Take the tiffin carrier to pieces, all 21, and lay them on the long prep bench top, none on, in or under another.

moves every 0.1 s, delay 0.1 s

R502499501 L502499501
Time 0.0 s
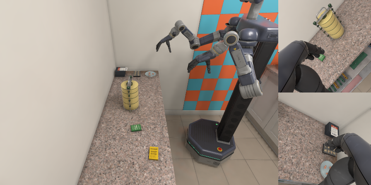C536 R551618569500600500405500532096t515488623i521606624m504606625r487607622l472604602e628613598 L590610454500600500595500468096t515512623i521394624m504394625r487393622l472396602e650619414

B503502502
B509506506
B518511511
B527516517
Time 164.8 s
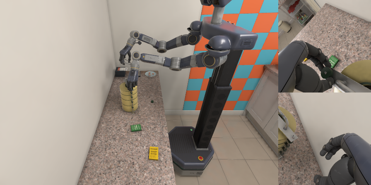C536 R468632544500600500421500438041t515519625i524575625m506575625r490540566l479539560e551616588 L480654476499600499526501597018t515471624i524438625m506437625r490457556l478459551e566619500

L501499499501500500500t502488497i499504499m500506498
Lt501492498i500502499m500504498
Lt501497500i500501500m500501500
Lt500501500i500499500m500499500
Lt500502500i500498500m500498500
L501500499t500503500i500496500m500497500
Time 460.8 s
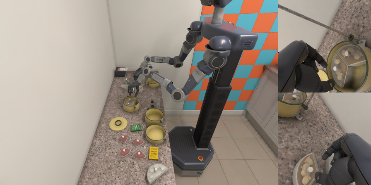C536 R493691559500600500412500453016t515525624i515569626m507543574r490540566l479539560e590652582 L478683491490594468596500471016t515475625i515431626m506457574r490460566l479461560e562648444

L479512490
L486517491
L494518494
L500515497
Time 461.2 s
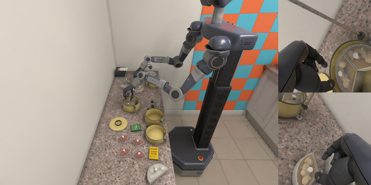C536 R492691559500600500412500453016t515525624i515569626m507543574r490540566l479539560e590652582 L471689488490594468596500471016t515475625i515431626m506457574r490460566l479461560e560647444

L502509499
hold
L501500499
hold
hold
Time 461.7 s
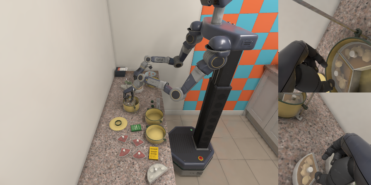C536 R493691559500600500412500453016t515525624i515569626m507543574r490540566l479539560e590652582 L471693487490594468596501471016t515475625i515431626m506457574r490460566l479461560e561647444

hold
L502504499t500499500i500501500
L502509499499501500500i500502500
L502511500
L501510500t500499500
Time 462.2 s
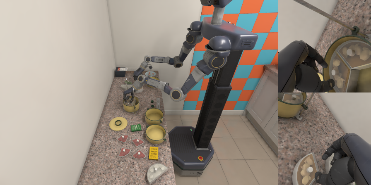C536 R493691559500600500412500453016t515525624i515569626m507543574r490540566l479539560e590652582 L471696487490594467595500470015t515474625i515433626m506457574r490460566l479461560e561647444

L501510499
L502509499
L502505499
hold
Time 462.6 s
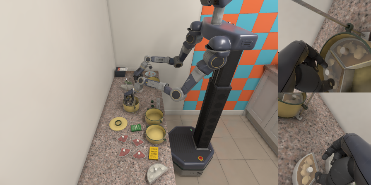C536 R492691559500600500412500453016t515525624i515569626m507543574r490540566l479539560e590652582 L472700487490594467595500470014t515474625i515433626m506457574r490460566l479461560e562648445

hold
L499501500t500498499i500502499
L498502500t500494499i500506499
hold
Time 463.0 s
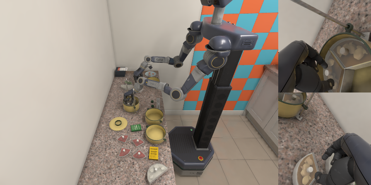C536 R493691558500600500412500453016t515525624i515569626m507543574r490540566l479539560e590652582 L471700488490594467595500470013t515473624i515434625m506457574r490460566l479461560e561648445

Li500504500
Lt500497500i500504500
Lt500497500i500504500
Lt500502500i500505500
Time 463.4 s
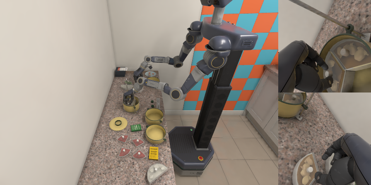C536 R493691559500600500412500453016t515525624i515569626m507543574r490540566l479539560e590652582 L471700488489594467595501470006t515468624i515438625m506457574r490460566l479461560e561647445

Li501505500
Li501506500
L502502499i501507500
L502501499i501507499
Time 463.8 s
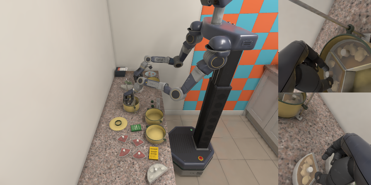C536 R493691559500600500412500453016t515525624i515569626m507543574r490540566l479539560e590652582 L470700488489594468595501470006t515470624i516443627m506456575r490460566l479461560e561647445

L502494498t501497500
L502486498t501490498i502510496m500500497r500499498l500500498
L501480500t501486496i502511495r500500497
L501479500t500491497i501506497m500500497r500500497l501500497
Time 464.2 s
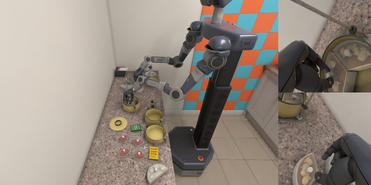C536 R492691558500600500412500453016t515525624i515569626m507543574r490540566l479539560e590652582 L471695488490594467595500470003t515470624i517446626m506456572r490460565l479461558e561647444

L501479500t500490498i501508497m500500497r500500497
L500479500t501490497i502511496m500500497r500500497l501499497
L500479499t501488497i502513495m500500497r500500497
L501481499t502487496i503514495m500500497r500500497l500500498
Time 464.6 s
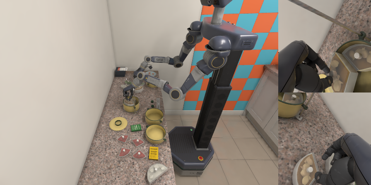C536 R493691559500600500412500453016t515525624i515569626m507543574r490540566l479539560e590652582 L471686488489594467595501470000t515463623i517452623m506456569r490460561l479460555e559646444

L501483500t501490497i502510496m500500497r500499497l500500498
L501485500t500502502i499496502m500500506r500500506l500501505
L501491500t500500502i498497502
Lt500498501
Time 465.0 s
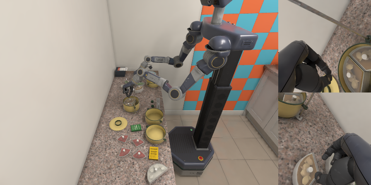C536 R493691559500600500412500453016t515525624i515569626m507543574r490540566l479539560e590652582 L471680488490594467595500470000t515464624i517449625m506457572r490460564l479461558e558645444

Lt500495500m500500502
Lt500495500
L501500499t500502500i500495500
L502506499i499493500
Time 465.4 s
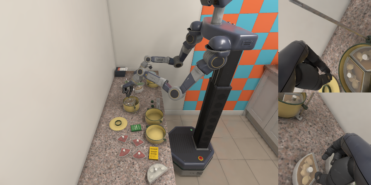C536 R492691559500600500412500453016t515525624i515569626m507543574r490540566l479539560e590652582 L471680488490594467595500470000t515461625i517448626m506457574r490460566l479461560e558645444

L503514498t500501500i500496500e501500498
L503517498t500506500i499492499
L502517498500499500500t500502500i499496500
L502517498t500509500i499490500
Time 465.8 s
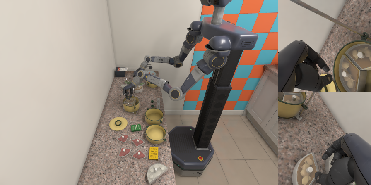C536 R492691559500600500412500453016t515525624i515569626m507543574r490540566l479539560e590651582 L471687488490594467596500471002t515466625i516441625m506457574r490460566l479461560e559646444

L502517499t500503500i499497500
L502515499t500507500i499493500
L502513499
L501512499i500496500
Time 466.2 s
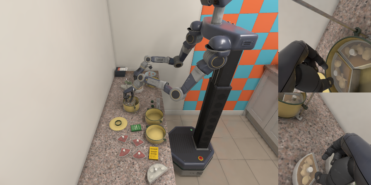C536 R492691559500600500412500453016t515525624i515569626m507543574r490540566l479539560e590651581 L471694487490594467596500471010t515471625i515435626m506457574r490460566l479461560e561647444

L501512499
L501511499
L501510499
L501506499
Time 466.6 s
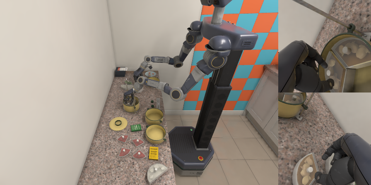C536 R492691559500600500412500453016t515525624i515569626m507543574r490540566l479539560e590651581 L471700487490594467596500471014t515474625i515433626m506457574r490460566l479461560e561647445

hold
hold
L500501499t500495499i500503499
L500502500t501488498i501510498m500500498r500499498l500500498
Lt502482495i502515495m500500497r500500497
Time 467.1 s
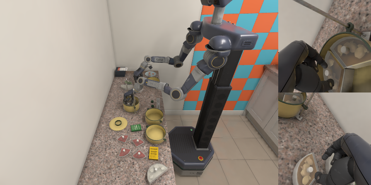C536 R493691558500600500412500453016t515525624i515569626m507543574r490540566l479539560e590651581 L471700487490594467596500471012t514472624i515434625m506457574r490460566l479461560e561647445

Lt502484495i502515495m500500497r500500497l501500497
Lt502488496m500500497r500500497
Lm500500497r500500497l501499497
Lm500500497r500500497
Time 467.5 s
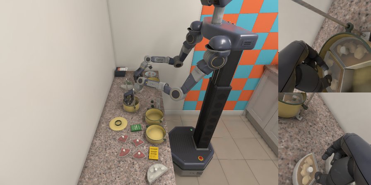C536 R493691558500600500412500453016t515525624i515569626m507543574r490540566l479539560e590651582 L471700487490594467596500471001t514465623i516441623m506456570r490460562l479461556e561647445

Lm500500497r500500497l500500498
Lt502488496i502510497m500500497r500500497l500500498
hold
Lm500500497r500499498l500499498
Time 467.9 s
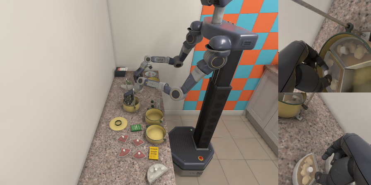C536 R493691558500600500412500453016t515525624i515569626m507543574r490540566l479539560e590651582 L471700487490594467596500471001t515465623i516441623m506456566r490460558l479460553e561647445

hold
L502500499
L502494499i501511496m500499498r499499499l500499499
L502488499
L501482500t501493498i500507498
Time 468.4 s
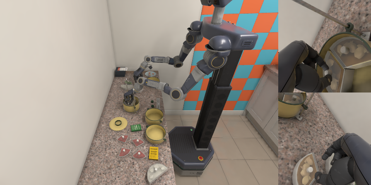C536 R492691559500600500412500453016t515525624i515569626m507543574r490540566l479539560e590651582 L471699487490594467596500471001t515464623i516441624m506456563r490459557l479459551e561647445

L501481500t501497500i500502500r500499499
L500482500t501496499i501504499
L500483500t501493498i501507498r500498499
L501483499t501491497i501509497
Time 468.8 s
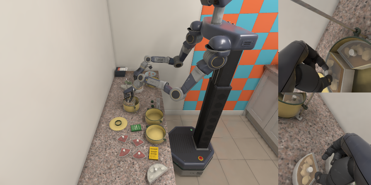C536 R493691559500600500412500453016t515525624i515569626m507543574r490540566l479539560e590651582 L471692488490594467596500471002t515465623i516440624m506455562r490458556l478458551e560647444

L501482499t501490497i501510497
L501482499t501488496i502511496
L501482499i502512496
L501484500t501487496i502513496
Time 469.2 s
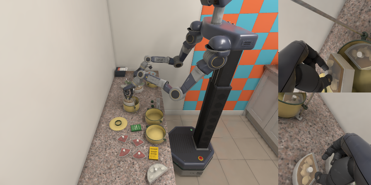C536 R492691559500600500412500453016t515525624i515569626m507543574r490540566l479539560e590651581 L471685487490594467596500471001t515464623i516441624m506455562r490457556l478458551e560646444

L502487500
L502492499t501486496i502514495
hold
hold
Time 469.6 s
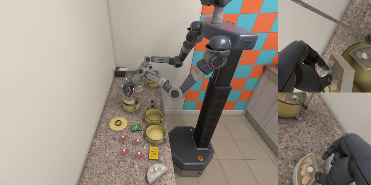C536 R492691559500600500412500453016t515525624i515569626m507543574r490540566l479539560e590651581 L471680487490594467596500471001t515464624i516441625m506455562r490457556l478458551e559645444

L501499500
L502499500t502484494i503517494
L508498503t502482493i503518493
L516498506t502481493i504519492
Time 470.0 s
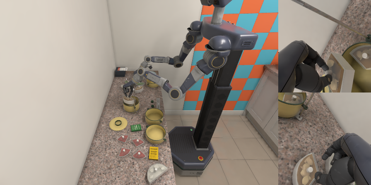C536 R492691559500600500412500453016t515525624i515569626m507543574r490540566l479539560e590651581 L472680488490594467596500471001t515464624i516441625m506455562r490457556l478458551e559645444

L523499510e507506499
L527499513i503519492
L528498513
L529498513
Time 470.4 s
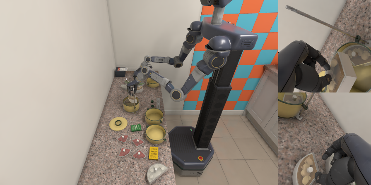C536 R493691558500600500412500453016t515525624i515569626m507543574r490540566l479539560e590652582 L482680493490594467596500471000t512463623i519442625m506455562r490457556l478458551e564649444

L528500513t506481493
L528500513
L528499514
L529499514
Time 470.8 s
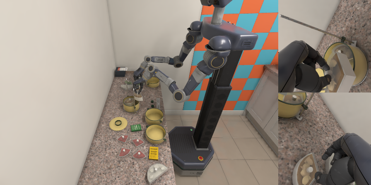C536 R492691559500600500412500453016t515525624i515569626m507543574r490540566l479539560e590652582 L494680499490594467596500471000t513464624i518442625m506455562r490457556l478458551e569652446

L531498511
L532499505500499500500
L530499494500497500500t506481493
L524498484500496499500
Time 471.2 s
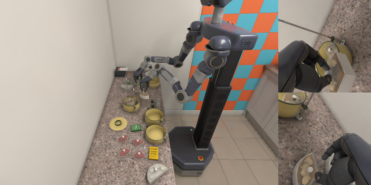C536 R492691559500600500412500453016t515525624i515569626m507543574r490540566l479539560e590652582 L508679503490594467596501472000t513464624i518442625m506455562r490457556l478458551e576655446

L514499486
hold
hold
L500499500
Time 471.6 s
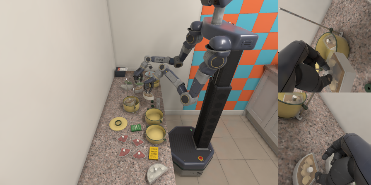C536 R493691558500600500412500453016t515525624i515569626m507543574r490540566l479539560e590652582 L513679498492594467597500475000t515464624i518442625m506455562r490457556l478458551e579657444

L501499498
L500499492500499500500
L500499484500498501500
L499499475500497501500
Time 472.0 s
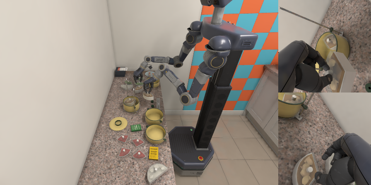C536 R492691559500600500412500453016t515525624i515569626m507543574r490540566l479539560e590652582 L512679496492594467597500476000t515464624i518442625m506455562r490457556l478458551e581657443

L498499469500497500500
L498499465500496500500
L498500462500495500500
L499500461500495500500t505480492
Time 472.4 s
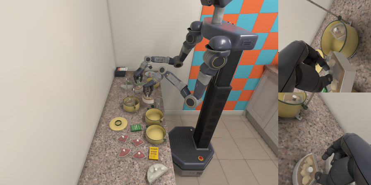C536 R493691558500600500412500453016t515525624i515569626m507543574r490540566l479539560e590652582 L511679482494594467598500482000t516464624i518442625m506455562r490457556l478458551e591660440

L499500461500495500500
L499499460499495500500
R501499498 L498499460499496500500
R503497492502501501500 L498499461500496500500
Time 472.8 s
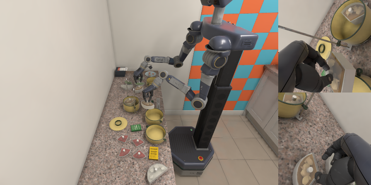C536 R493691558500600500412500453016t515525624i515569626m507543574r490540566l479539560e590652582 L510679465497594466599500489000t517464624i518442625m506455562r490457556l478458551e600661440

R507496483503501502500e505503495 L499499461500495501500
R511495475505502502500 L499499460500495501500
R513493470506503503500 L499499460500495500500
R514492466506504503500 L498499461499495500500
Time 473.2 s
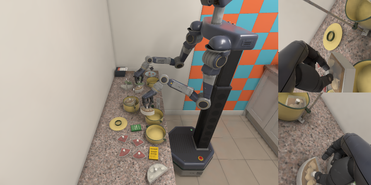C536 R496689550498600506410501456016t515525624i515569626m507543574r490540566l479539560e593654577 L509679447499594466600500496000t517464624i518442625m506455562r490457556l478458551e604661442

R513491466507504503500 L498500461499495500500
R513492465507503503500 L497500461500495500500
R513493465507503503500i500499500 L495500461500496500500
R514493465507504503500 L494501461500496501500
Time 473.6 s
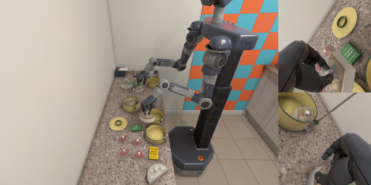C536 R501686535494598516408501461016t515525624i515569626m507543574r490540566l479539560e594657570 L507680430502594466600500504000t518464624i518442625m506455562r490457556l478458551e603661442

R514493466507504503500e489500494 L494502462500496501500t502481492
R511493466507503503500 L492502463500496500500
R505494467507503503500 L490501463499496500500e485498485
R495497470505503502500 L489502462499496500500
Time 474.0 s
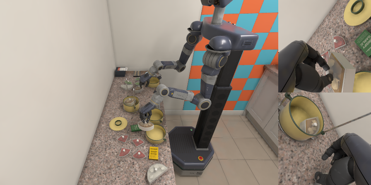C536 R505682520490596527406500466016t515525624i515568626m507543574r490540566l479539560e587656567 L503681412503594466600500510000t517464624i518442625m506455562r490457556l478458551e598660438

R485499474503502501500 L489502462500496501500
R478500479502501501500 L489502464500496501500
R475501484 L488503464500496500500
R474502488 L488502464500496500500
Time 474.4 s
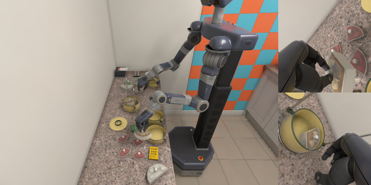C536 R499682510489594533405500469016t515525624i515568626m507543574r490540566l479539560e574651564 L499682397505594466599500515000t517464624i518442625m506455562r490457556l478458551e593659433

R473502489 L489501464500496501500
R473502489 L489501464499497501500
R473502489 L490501463499497501500
R474503490 L489501465500496500500
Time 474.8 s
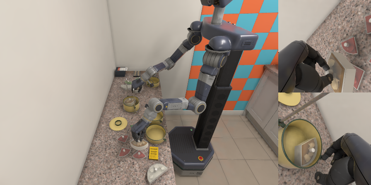C536 R486684505490594533405500469016t515525624i515568626m507543574r490540566l479539560e563645559 L493684381507594466598500521000t517464624i518442625m506455562r490457556l478458551e586656426

R476505491t500501500e482485488 L489502466500496500500
R481511495 L489502465499496501500
R488516500 L490502465499496501500
R494517503 L490504468500497501500
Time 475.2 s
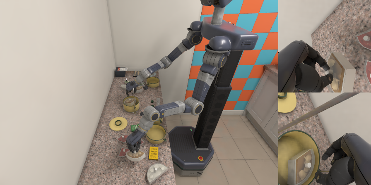C536 R475688500490594533405500469015t515526624i515568626m507543574r490540566l479539560e555639553 L487686362510594467596500527000t517464624i518442625m506455562r490457556l478458551e576649416

R497515504 L491508472500497501500
R500509503 L494513481t501481493
L497517490499499500500
L500519497
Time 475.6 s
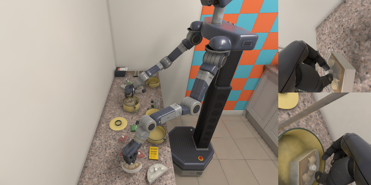C536 R473693501489594532405500469015t515526624i515568626m507543574r490540566l479539560e556640553 L483691351511594468595500531000t517464624i518442625m506455562r490457556l478458551e571644412

L501518501
L501517502
L501513502
L501506502
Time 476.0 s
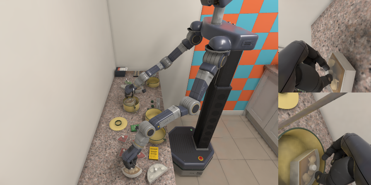C536 R473693501489594532405500469015t515526624i515568626m507543574r490540566l479539560e556640553 L483699350511594467595500531000t516464624i518442625m506455562r490457556l478458551e570644412

hold
hold
hold
hold
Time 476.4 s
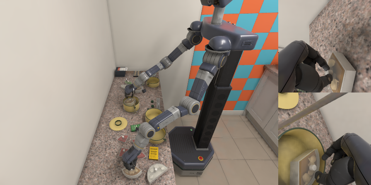C536 R473693501489594532405500469015t515526624i515568626m507543574r490540566l479539560e556640553 L483701351511594467595500531000t516464624i518442625m506455562r490457556l478458551e570644412

hold
R501500502 L501498502
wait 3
L501499501
L501500501
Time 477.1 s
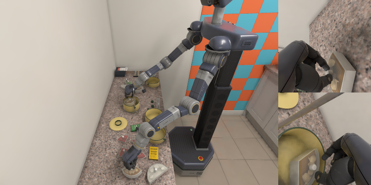C536 R473694502489594532405500469015t515526624i515568626m507543574r490540566l479539560e556640553 L483701351511594467595500531000t516464624i518442625m506455562r490457556l478458551e570644412

L501500501t504481493
L502500501
hold
L501499501
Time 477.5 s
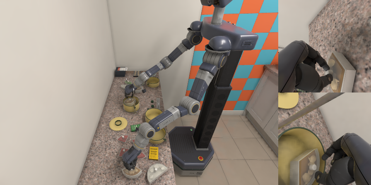C536 R473694502489594532405500469015t515526624i515568626m507543574r490540566l479539560e556640553 L483702351511594467595500531000t517464624i518442625m506455562r490457556l478458551e570644412

hold
L501498501
hold
L501499501
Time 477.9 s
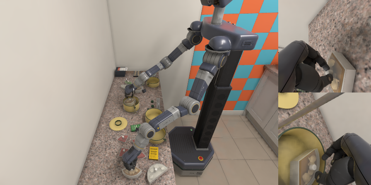C536 R473694502489594532405500469015t515526624i515568626m507543574r490540566l479539560e556640553 L483702351511594467595500531000t517464624i518442625m506455562r490457556l478458551e570644412

L501500501
hold
hold
R501499501 L501500501t502486495i501515494
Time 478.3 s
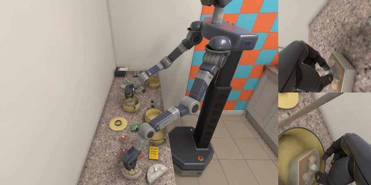C536 R473694502489594532405500469015t515526624i515568626m507543574r490540566l479539560e556640553 L483703351511594467595500531000t517464624i518442625m506455562r490457556l478458551e570644412

Lt501495499i500505499
Lt500501500i500499500
L502499501t500502500i500498500
R501499501 Lt500503500i500497500
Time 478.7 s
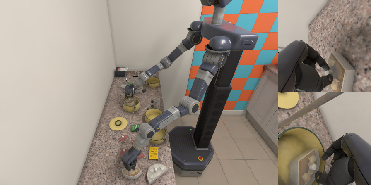C536 R473693502489594532405500469015t515526624i515568626m507543574r490540566l479539560e556640553 L483703351511594467595500531003t516466624i517441625m506455562r490457556l478458551e570644412

Lt500504500i500496500
Lt500509500i500490500m500501505r500502504l500500503
Lt499508500i498492500m500501506r500501503l500501503
Lt499506500m500499507r500502507l501502506
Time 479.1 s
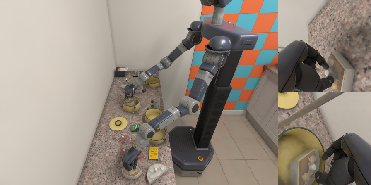C536 R473693502489594532405500469015t515526624i515568626m507543574r490540566l479539560e556640553 L483703351511594467595500531012t516472624i517433625m506456565r490458558l478459553e570644412

Lm500500506r500501504
L501497501m500500505r500500504l500500503
L500490503m500501504r500500502l500500502
L500482505t500501500i500499500r500500502
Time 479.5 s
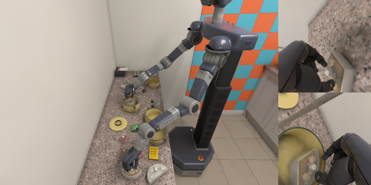C536 R473693502489594532405500469015t515526624i515568626m507543574r490540566l479539560e556640553 L483702351511594467595500531018t516476624i515430625m506456572r490459563l479460557e570644412

L501476506
L502474505r500500501l500500501
L501477504r500501501
L501482504
